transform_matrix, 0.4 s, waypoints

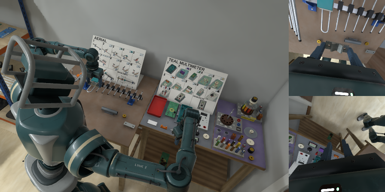R 461 -381 182, 0 0 -100, -92 39 0, 32. L 395 233 194, 1 0 -100, 38 -93 0, 71. Base. Camera -141 -558 1056, 57 42 -71, 68 -73 11
right matrix: -0.386 -0.922 -0.001 0.461 -0.922 0.386 0.002 -0.381 -0.002 0.002 -1.000 0.182; gripper: 0.032
left matrix: 0.927 0.375 0.008 0.395 0.375 -0.927 -0.001 0.233 0.007 0.004 -1.000 0.194; gripper: 0.071
base: 0.000 0.000 0.000

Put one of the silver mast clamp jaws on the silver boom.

right matrix: -0.386 -0.923 -0.001 0.461 -0.923 0.386 0.001 -0.381 -0.001 0.001 -1.000 0.182
left matrix: 0.921 0.390 0.002 0.393 0.390 -0.921 0.001 0.373 0.002 0.000 -1.000 0.220; gripper: 0.060
